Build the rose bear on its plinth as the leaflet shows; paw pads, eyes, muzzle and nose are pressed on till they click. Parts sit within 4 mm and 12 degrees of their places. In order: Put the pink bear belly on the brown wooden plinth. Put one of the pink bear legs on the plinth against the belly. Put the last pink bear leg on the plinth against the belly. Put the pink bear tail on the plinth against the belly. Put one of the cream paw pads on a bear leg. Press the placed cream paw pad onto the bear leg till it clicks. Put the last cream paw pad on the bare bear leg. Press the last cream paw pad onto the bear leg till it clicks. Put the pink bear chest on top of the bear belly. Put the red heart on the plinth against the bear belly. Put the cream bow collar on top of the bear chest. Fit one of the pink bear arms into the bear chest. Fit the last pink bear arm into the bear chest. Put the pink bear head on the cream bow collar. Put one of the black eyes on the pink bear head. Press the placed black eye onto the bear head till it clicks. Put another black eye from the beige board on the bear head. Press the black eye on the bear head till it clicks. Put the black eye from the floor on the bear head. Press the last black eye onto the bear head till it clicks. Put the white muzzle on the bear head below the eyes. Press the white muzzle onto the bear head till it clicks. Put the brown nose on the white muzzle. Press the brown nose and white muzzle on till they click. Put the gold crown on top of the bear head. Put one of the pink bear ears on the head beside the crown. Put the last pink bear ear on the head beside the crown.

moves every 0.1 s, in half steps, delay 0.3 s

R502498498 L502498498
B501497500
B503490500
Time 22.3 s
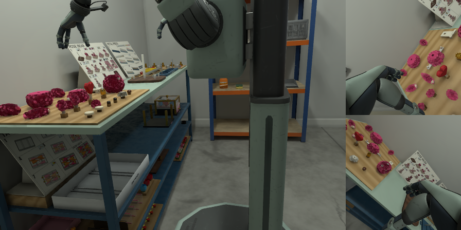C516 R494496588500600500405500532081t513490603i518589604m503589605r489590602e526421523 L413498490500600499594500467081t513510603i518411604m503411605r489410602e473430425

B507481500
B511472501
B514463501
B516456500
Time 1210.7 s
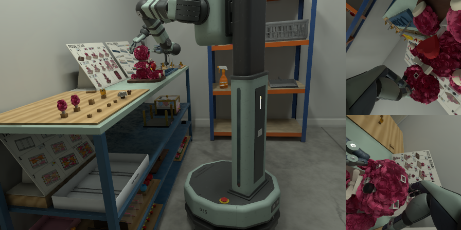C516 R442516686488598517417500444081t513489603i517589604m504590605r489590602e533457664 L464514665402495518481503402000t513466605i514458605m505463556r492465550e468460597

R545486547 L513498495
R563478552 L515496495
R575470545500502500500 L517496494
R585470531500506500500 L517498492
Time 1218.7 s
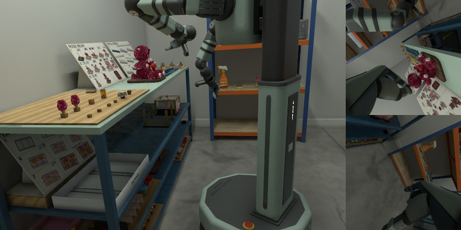C516 R567596661531594484531506595061t512489603i513589604m506536563r492534555e565487633 L494511600414534539460503408000t513466605i514458605m505463556r492465550e467463524

B479510501
B491505500
hold
hold
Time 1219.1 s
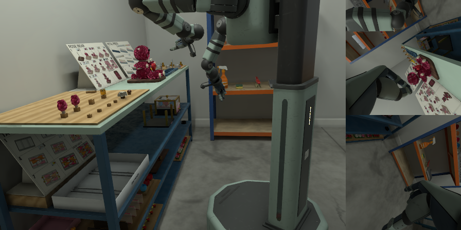C516 R573596644531594484530506595061t512489603i513589604m506536563r492534555e572487614 L500512582414534539460503408000t513466605i514458605m505463556r492465550e474464505

hold
hold
hold
hold
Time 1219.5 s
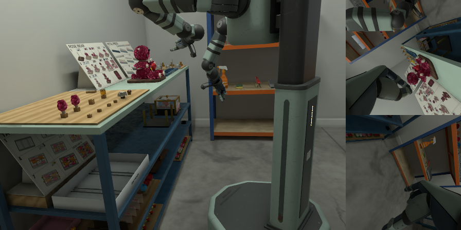C516 R574596643532593484530506595061t512489603i513589604m506536563r492534555e572488611 L500512582414534538460503408000t513466605i514458605m505463556r492465550e474464503

hold
hold
L502502498
R502504498e500510498 L503506497e500510498
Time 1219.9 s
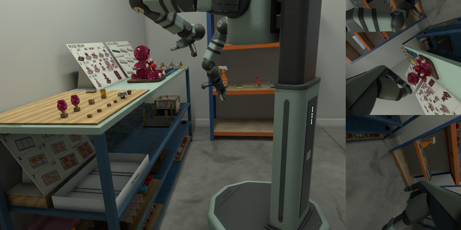C516 R574596643531594484530506595061t512489603i513589604m506536563r492534555e572487612 L500512582414534539460503408000t513466605i514458605m505463556r492465550e475463503

R502512498e500518498 L502512498e497522497
R502520500e498524498 L499520496e497530497
R500524500e498528498 L500526498e499532496
R500530498e500534500 L502532498e499538496
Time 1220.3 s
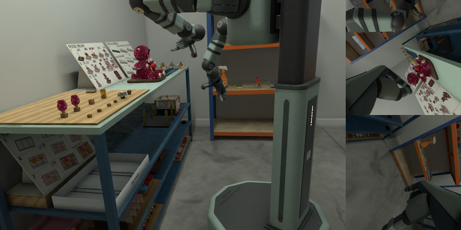C516 R574597643531594484530506595061t512489603i513589604m506536563r492534555e572488612 L500513582414534539460503408000t513466605i514458605m505463556r492465550e475463503

R502536498e500540500 L502538498e500542498
R502542500e500546498 L502542498e501538504
R500546500e497552495 L502548498e506526511
R500546498e497550495 L502548498e506524511
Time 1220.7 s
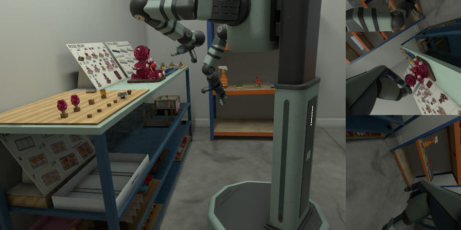C516 R574604643531594484530506595061t512489603i513589604m506536563r492534555e572494612 L500519582414534539460503408000t513466605i514458605m505463556r492465550e475470503

R502544498e499548496 L502544498e503534505
R502538498e500544498 L502538498e498544498
R502536498e500540498 L502538498e498542498
R500534498e500538498 L501536496e497542497
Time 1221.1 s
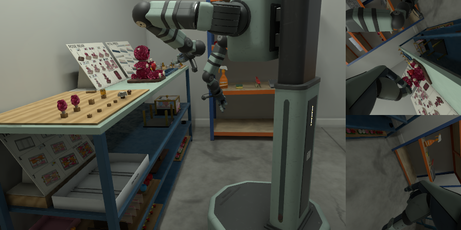C516 R574614643531594484530506595061t512489603i513589604m506536563r492534555e572504611 L500530582414534539460503408000t513466605i514458605m505463556r492465550e476475505

R500536498e500540498 L502536498e500542498
R502534500e500538500 L502536498e497544497
R502534500e500538500 L502536498e497544497
R500538500e498542498 L502540498e500542498
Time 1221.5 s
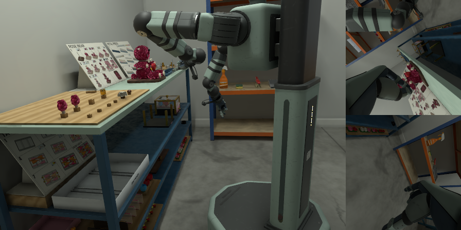C516 R574623643531594484530506595061t512489603i513589604m506536563r492534555e572513611 L500538582414534539460503408000t513466605i514458605m505463556r492465550e476484505

R502538498e498542498 L500538498e500544498
R502540498e500544498 L500540498e500542500
R500538500e500542498 L502540498e498544498
R502536500e500542498 L502536498e500542498
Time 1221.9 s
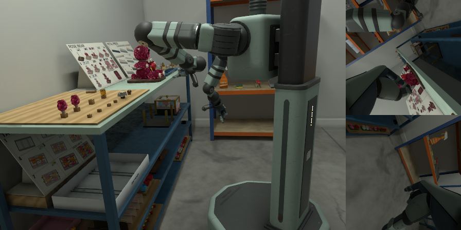C516 R574632643531594484530506595061t512489603i513589604m506536563r492534555e572522611 L500547582414534539460503408000t513466605i514458605m505463556r492465550e476493505

R500536498e500540500 L502538498e497544497
R500536498e500542498 L502538498e497544497
R502536500e498540498 L500538498e500542498
R502536500e498540498 L500538498e500542498
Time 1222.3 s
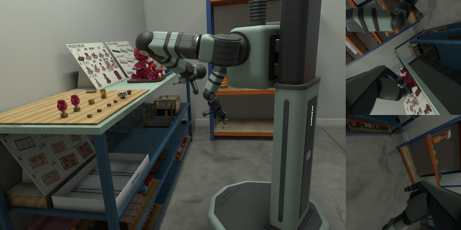C516 R574640643531594484530506595061t512489603i513589604m506536563r492534555e572530611 L500556582414534539460503408000t513466605i514458605m505463556r492465550e476501505

R500538498e500542498 L502538498e498544498
R500540498e500546498 L502540498e500540502
R502540500e500544498 L502540498e500540502
R502538500e500542500 L502538500e497544497
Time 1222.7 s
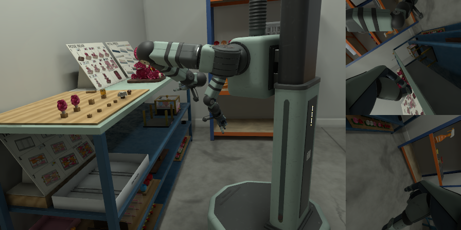C516 R574649643531594484530506595061t512489603i513589604m506536563r492534555e572539611 L500565582414534539460503408000t513466605i514458605m505463556r492465550e476510505

R500536498e500540498 L502538498e497542497
R500534498e498538498 L500536498e500542498
R500534500e498538500 L500536498e497544497
R502538500e500542500 L500540498e498544498
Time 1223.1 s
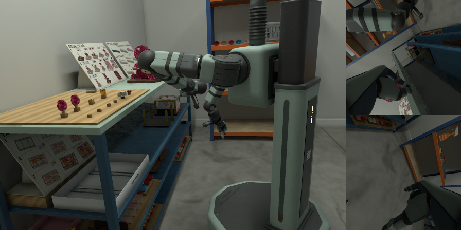C516 R574658643531594484530506595061t512489603i513589604m506536563r492534555e572548611 L500574582414534539460503408000t513466605i514458605m505463556r492465550e476519505

R502540500e500544498 L502540498e500540500
R502540498e500544498 L502540498e500538502
R500536498e500540500 L502536500e497546497
R500534500e500540500 L502536500e497546497
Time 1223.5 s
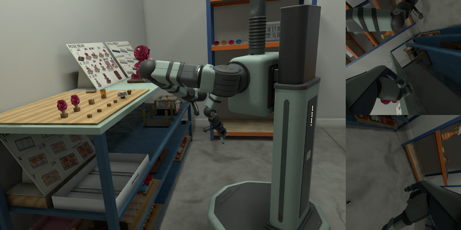C516 R574667643531594484530506595061t512489603i513589604m506536563r492534555e572557611 L500582582414534539460503408000t513466605i514458605m505463556r492465550e476528505

R500534500e498538498 L500536498e500540498
R502536500e498540498 L500536498e500540498
R502540500e500544498 L502540498e500538502
R500538498e500542498 L502540498e500538500
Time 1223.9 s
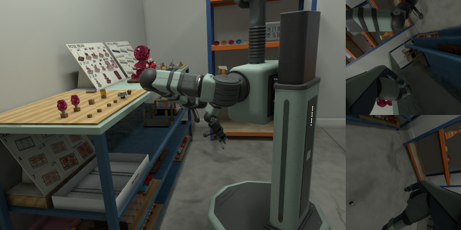C516 R574675643531594484530506595061t512489603i513589604m506536563r492534555e572565611 L500591582414534539460503408000t513466605i514458605m505463556r492465550e476537505

R500536498e500540500 L500536498e498542498
R500536500e500540500 L500536498e497546497
R502538500e500542498 L502540498e500544498
R500536500e498538500 L502536500e497548497
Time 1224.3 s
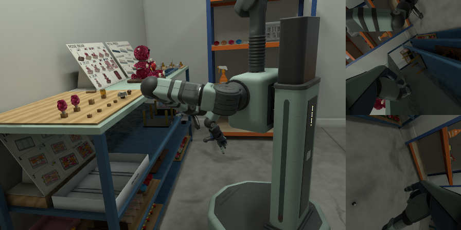C516 R574684643531594484530506595061t512489603i513589604m506536563r492534555e572574611 L500599582414534539460503408000t513466605i514458605m505463556r492465550e476545505

R500530498e500534502 L502530500e491560488
R500522498e501528504 L500526498e490562482
R502518500e500522502 L500520498e494540491
R502512502 L500512498e500518498
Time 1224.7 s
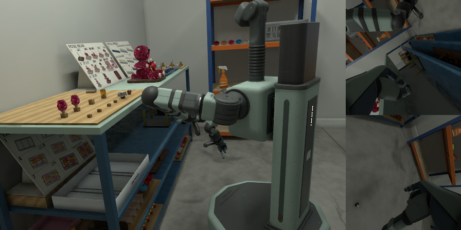C516 R574692643531594484530506595061t512489603i513589604m506536563r492534555e572583611 L500608582414534539460503408000t513466605i514458605m505463556r492465550e476554505

L502504500e500506500
hold
hold
hold
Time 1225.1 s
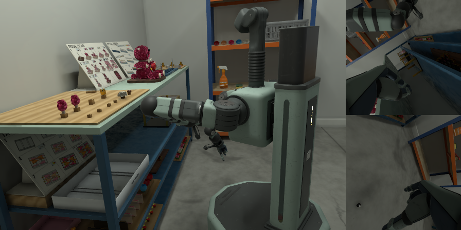C516 R574696643531594484530506595061t512489603i513589604m506536563r492534555e572587612 L500612581414534539460503408000t513466605i514458605m505463556r492465550e474564503

R500500498
hold
R500504500 L500504498e500506500
R500512500e500516498 L500514498e500516500
R502524500e500528498 L502526500e500530500
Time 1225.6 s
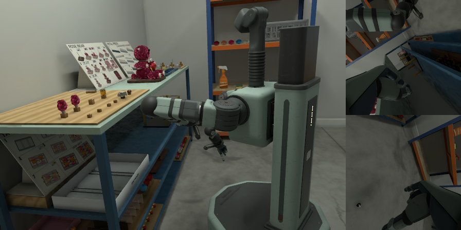C516 R574696643531594484530506595061t512489603i513589604m506536563r492534555e572587612 L500612582414534539460503408000t513466605i514458605m505463556r492465550e474564503

R500536500e500540498 L502538500e503530503
R500548500e499550494 L500548498e509516514
R502546498e497550497 L500546498e507522513
R502540498e500544498 L502540498e500538502
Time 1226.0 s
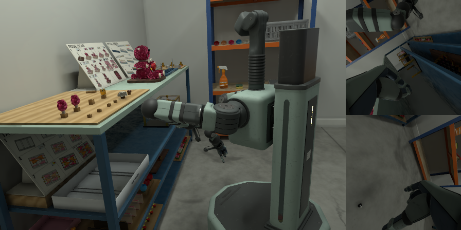C516 R574700643531594484530506595061t512489603i513589604m506536563r492534555e572590612 L500616582414534539460503408000t513466605i514458605m505463556r492465550e475566503

R500536500e500540500 L502538498e500544498
R500538500e500542498 L502538498e500540500
R500536500e500540498 L500538498e498542498
R500536498e500540498 L500538498e500542498
